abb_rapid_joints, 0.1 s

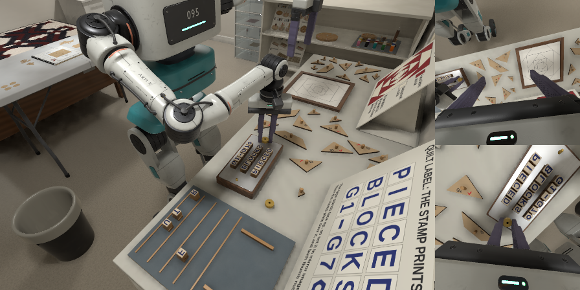R joints 64 4 -78 90 -117 99 137, 395 47 827, 0 0 -100, -83 -55 0, 23. L joints 105 78 -83 123 -75 106 -132, 339 340 1037, 0 0 -100, 0 100 0, 128. Torso joints 358. Base. Camera 691 -540 1387, -49 56 -67, 77 63 -4
T_ROB_R: MoveAbsJ [63.6,4.4,-77.9,90.3,-116.6,98.7,137.4], vmax, fine, tool0;
T_ROB_R: g_MoveTo 23.4;
T_ROB_L: MoveAbsJ [104.8,77.6,-82.7,123.1,-75.0,106.2,-132.1], vmax, fine, tool0;
T_ROB_L: g_MoveTo 128.0;
Set_torso [358.0];
Set_base [0.0,0.0,0.0];

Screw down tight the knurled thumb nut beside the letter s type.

T_ROB_R: MoveAbsJ [61.9,4.2,-75.9,90.6,-118.5,100.5,153.2], vmax, fine, tool0;
T_ROB_R: g_MoveTo 15.3;
T_ROB_L: MoveAbsJ [104.8,77.6,-82.7,123.1,-75.0,106.2,-132.0], vmax, fine, tool0;
Set_base [-0.1,0.0,0.0];
